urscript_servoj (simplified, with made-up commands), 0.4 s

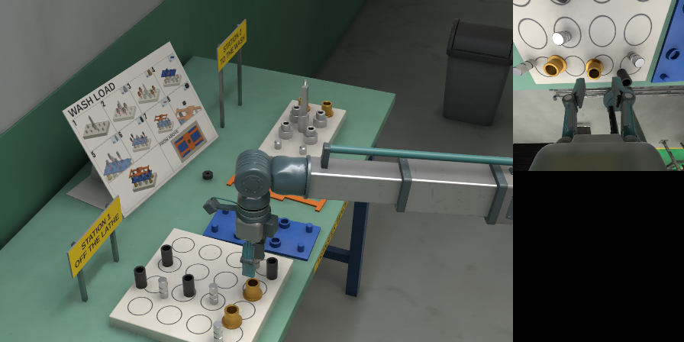R joints -15 94 152 152 0 -94 19, 786 195 88, 0 -1 -100, -8 -100 1, 44. Torso joints 653. Base. Camera 464 1264 1138, 23 -77 -59, -96 -28 0
servoj([-0.2610, 1.6403, 0.152, 0.152, -0.0065, -1.6403, 0.3397])
rq_move(137)
set_torso([0.653])
set_base([0.000, 0.000, 0.0000])

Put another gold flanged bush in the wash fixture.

servoj([-0.2703, 1.6301, 0.153, 0.153, -0.0015, -1.6284, 0.3494])
